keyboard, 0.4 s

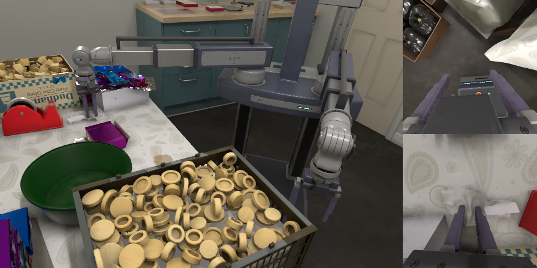R -409 592 1025, 0 100 1, -89 1 -45, 20. L 333 591 545, 0 100 0, -96 0 27, 80. Camera 605, 4 54 84, 100 -7 0

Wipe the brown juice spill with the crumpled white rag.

R> a4 s2 x15
